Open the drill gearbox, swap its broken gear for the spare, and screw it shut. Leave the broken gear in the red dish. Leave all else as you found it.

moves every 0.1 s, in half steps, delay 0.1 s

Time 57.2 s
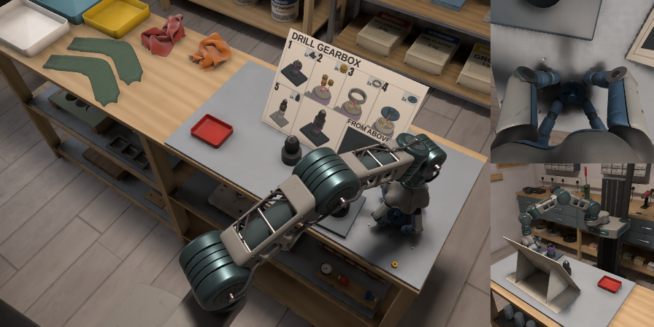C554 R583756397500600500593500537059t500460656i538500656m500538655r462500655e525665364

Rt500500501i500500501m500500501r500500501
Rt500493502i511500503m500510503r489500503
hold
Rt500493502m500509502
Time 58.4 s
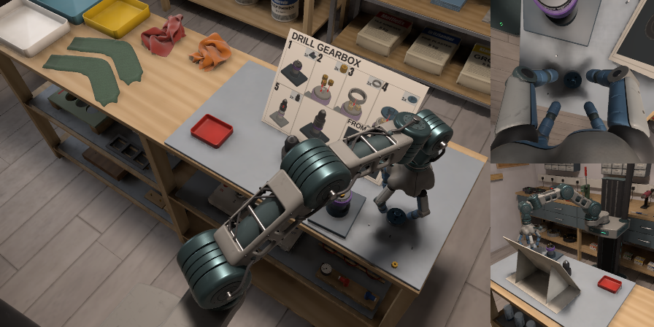C554 R579734397500600500589500546076t500453658i547500658m500547658r453500658e519656362

R419428516499482502500t500498500i503500500m500502500r497500500
R407444518499482502500
R398456520499484502500t500497500i503500500m500503500r497500500
R397472519499484502500
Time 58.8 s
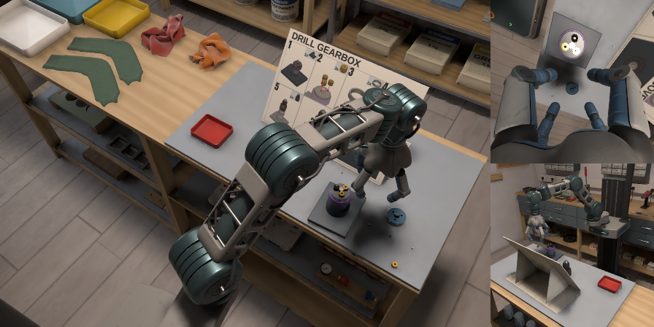C554 R561720401500600501582499557079t500451658i549500658m500549658r451500658e504644361

R407488518499482502500i502500500
R438510511497486501500
R472526505499490502500m500501500
R493522500
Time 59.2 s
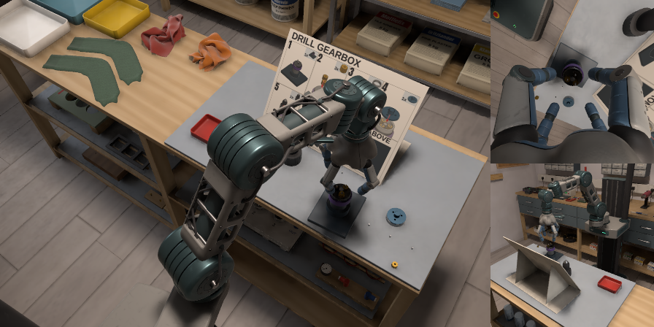C554 R545719404500600500575500566083t500449658i551500658m500551658r449500658e490637361

R500508500
hold
hold
Rt500499500i501500500r499500500
Rt500493501i510500501m500507501r489500501
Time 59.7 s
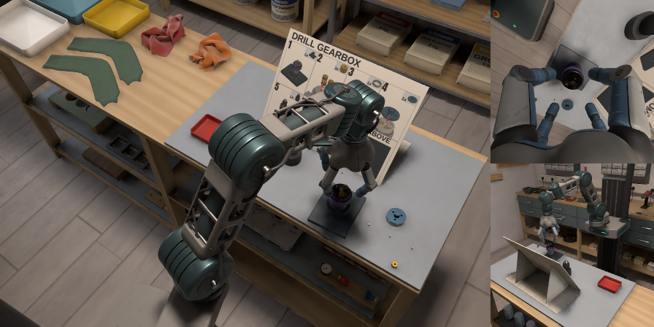C554 R545721404500600500574500567084t500449658i551500658m500551658r449500658e490637361

Rt500481503i534500501m500520503r466500501
Rt500471502i559500489m500533502r441500489
Rt500467498i557500483m500533499r443500482
Rt500477497m500524497r463500484
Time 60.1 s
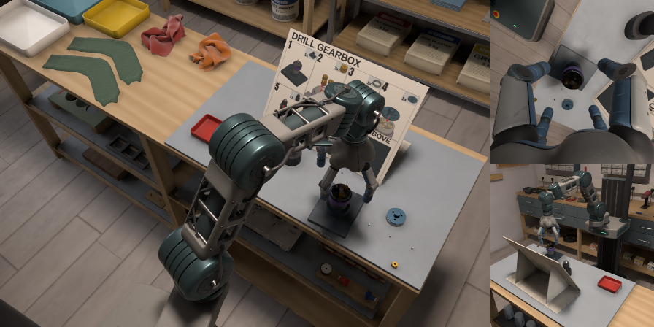C554 R545721404499600500574500567121t500430661i583500659m500569661r418500659e490637361

Rt500488497i520500486r480500487
hold
Rr495500495
R500500500500498500500t500506500m500495499
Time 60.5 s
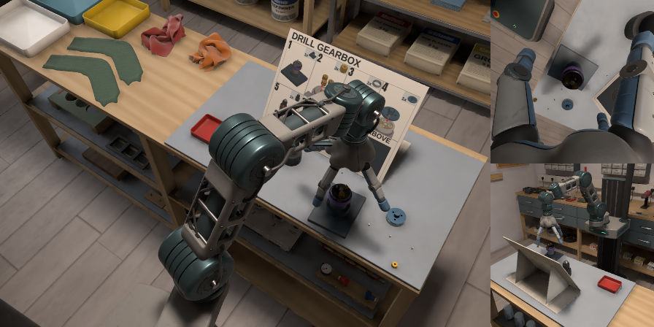C554 R545721404499600500574500567161t500407657i622500640m500592658r378500640e490637361

R496502502500490500500t500512500i501500499m500489499
R493504505500480500500t500512500m500489500
R489512507501466498500t500511500m500489500
R488520509501458498500t500511500m500489500
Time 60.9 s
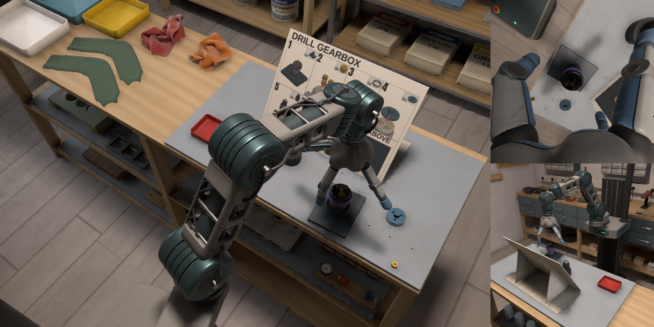C554 R544721404499600500569500572147t500418658i624500639m500583658r376500638e490637361

R492528507500470500500t500511500m500489500
R496530502t500511500m500489500
R498520499t500511500m500489500
R500506500t500511500m500489500
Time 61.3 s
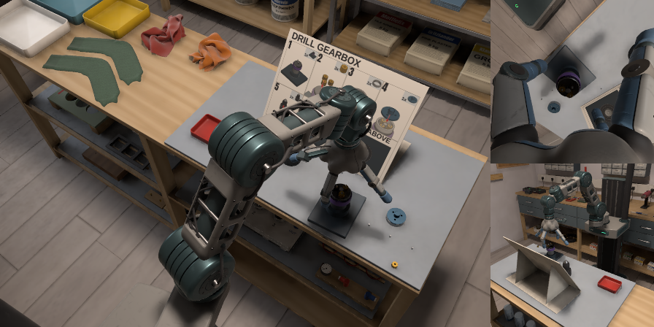C554 R542726406500600500553500585124t500430658i624500639m500572658r376500638e490637362

Rt500511500m500489500
Rt500512500m500489500
Rt500512500m500488500
Rt500512500m500488500
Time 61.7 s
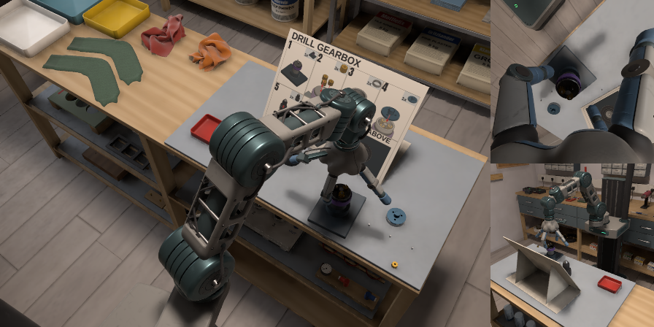C554 R542728406500600500553500585093t500446658i624500639m500558658r376500638e490638362

Rt500512500m500488500
Rt500513500m500487500
Rt500513500m500487500
Rt500513500m500487500
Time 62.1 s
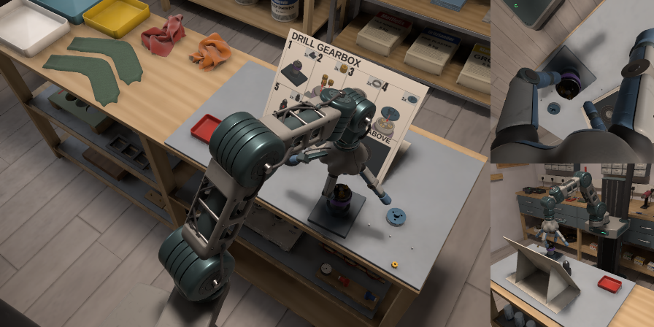C554 R542728406500600500553500585063t500462658i624500639m500543658r376500638e490638362

Rt500513500m500487500
Rt500506500m500487500
Rt500502499m500494499
Rt500508497i499500501m500489496r501500501
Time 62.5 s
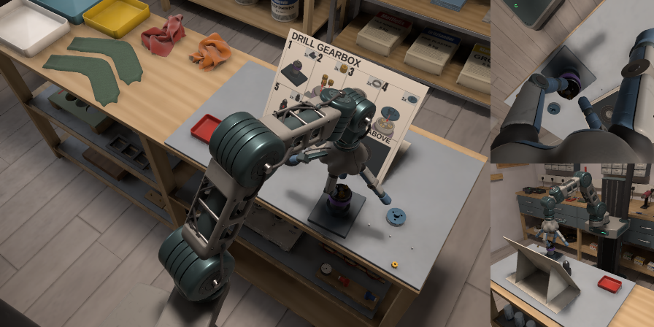C554 R542728406500600500553500585032t500477658i624500639m500528658r376500638e490638362

Rt500503500i500500499m500496500r500500499
Rt500505498i499500501m500490496r501500501
Rt500510495i495500504m500483492r505500504
Rt500498501i501500499m500501501r499500499
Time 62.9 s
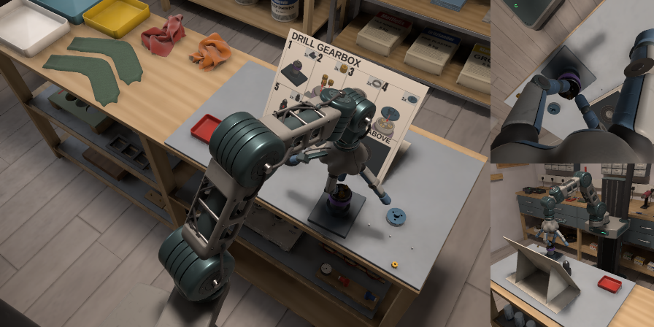C554 R542728406500600500553500585020t500481657i623500639m500519656r377500638e490638362

hold
Rm500510505
Rr499500499
hold
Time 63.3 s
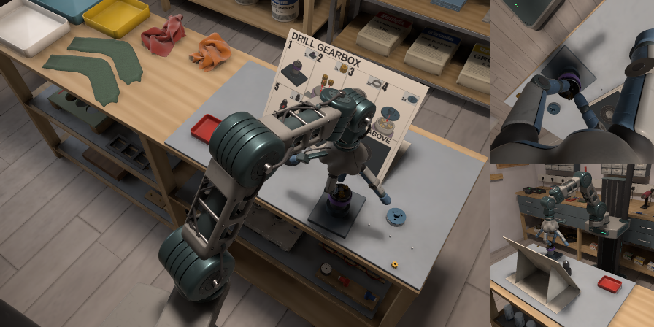C554 R542728406500600500553500585020t500480657i623500638m500519656r376500638e490638362

hold
R500506500
R500514500
R500518500
R500516500t500504500m500497500
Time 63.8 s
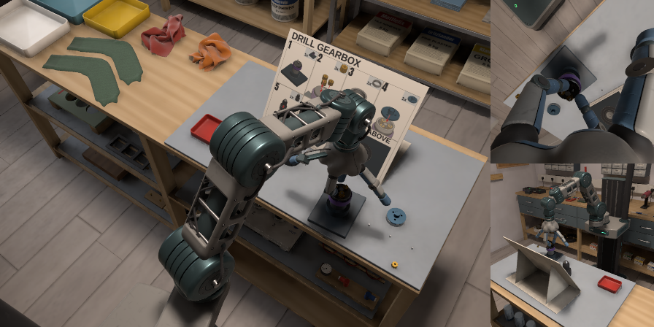C554 R542729406500600500553500585023t500479657i624500638m500521657r376500638e491638363

R498514499t500503499i499500501m500496499r501500501
R500512500t500503500i501500500m500497500r499500500
Rt500503499i499500501m500496498r501500501
Rt500506498i494500505m500492496r505500505
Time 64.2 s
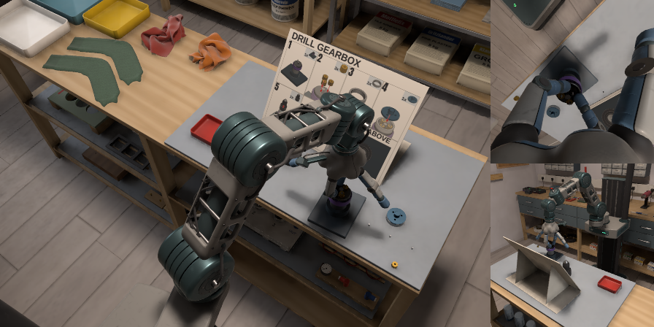C554 R542731406500600500553500585016t500483657i624500638m500517657r376500638e491638363

Rt500509495m500487493r507500506
Rt500507496i493500505r507500506
Rt500506497i493500505m500489495r507500505
Ri493500505r507500505
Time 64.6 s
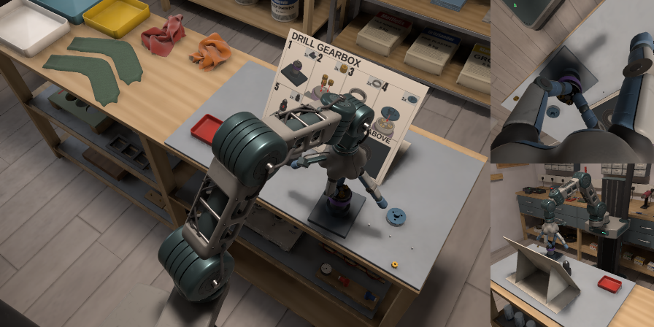C554 R542732406500600500553500585010t500486655i618500643m500514655r382500643e491639363

Ri493500505r507500505
Ri493500505m500490495r507500505
R500504500t500505498i493500504m500491496r507500505
R500494500t500504499i493500504m500493497r507500504
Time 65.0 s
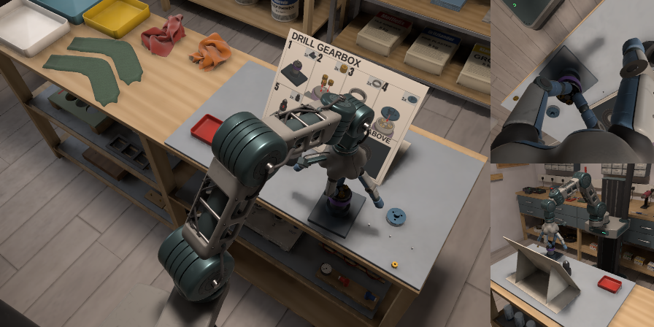C554 R542732406500600500553500585010t500486655i610500649m500514655r390500649e491638363

R500480500t500503499i492500504m500494497r504500502
R499464502500498500500m500495498
R494454503502494501500i495500503r503500501
R475448520506488501500i496500502m500496498r504500502
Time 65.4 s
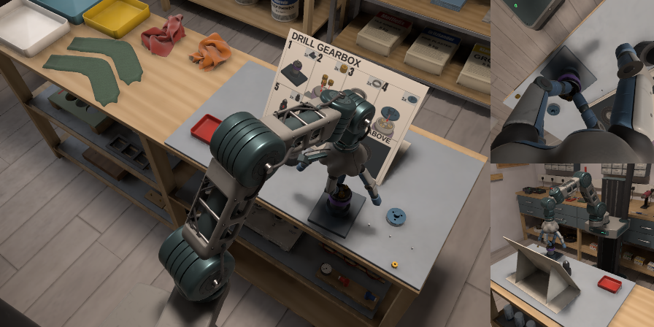C554 R542728406500600500552500585011t500485656i601500653m500514655r397500653e490638362

R452448539509484501500t500503499r504500502
R430468557509482501500i500500501
R418490566509482501500i501500500e453496514
R413502570509484501500i502500499r500500499
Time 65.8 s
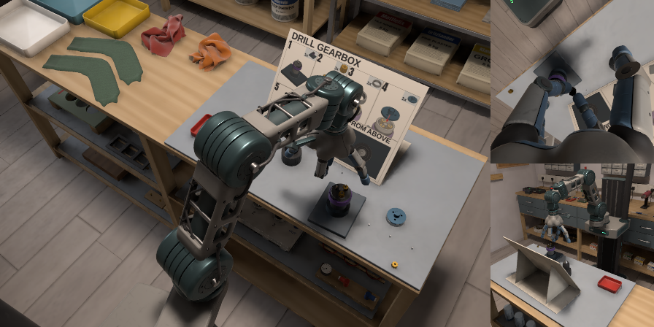C554 R533718414499600506543495590011t500485656i598500655m500515656r400500655e484635361

R412502569510484499500r499500499
R414502568510484499500i502500499
R414504568509484501500r498500499
R413506570509484501500
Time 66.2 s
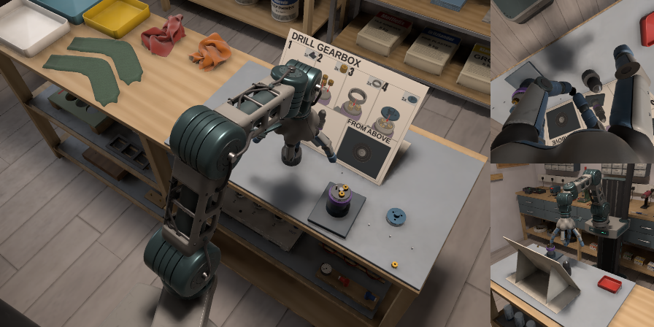C554 R516718427499599511533490594011t500485656i600500655m500515656r400500654e474634365

R413506570508484498500
R414510568510484499500
R416518569510484499500
R419528568511482497500
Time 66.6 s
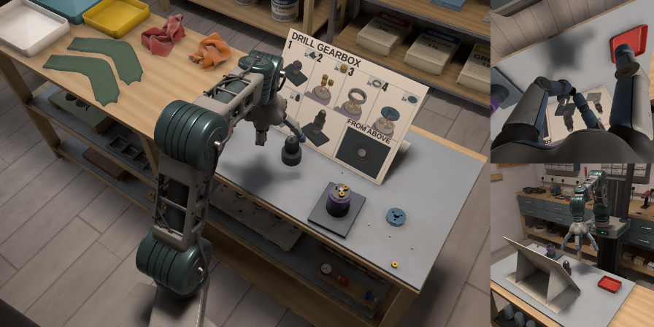C554 R495720444498598518520483596011t500485656i601500654m500515656r399500654e467635370

R420534569511482497500
R422542566511484497500
R428548565509484496500
R429554563509484496500
